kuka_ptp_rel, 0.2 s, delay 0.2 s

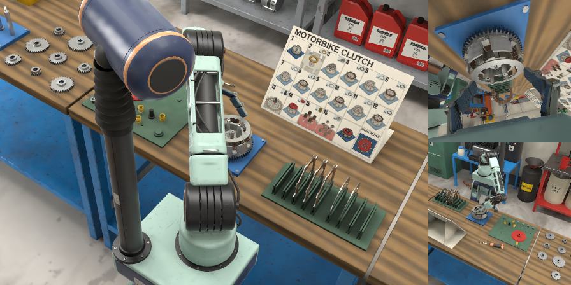R joints -38 54 7 78 -37 85 -31, 471 202 981, 0 -70 -71, 100 1 -1, 120. Torso joints 431. Base. Camera -551 -352 2113, 59 36 -72, 56 -83 5

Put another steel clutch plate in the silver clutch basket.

PTP_REL {A1 -0.08, A2 0.33, A3 -0.01, A4 0.07, A5 0.00, A6 -0.31, A7 0.27}
GRIP(110.2)
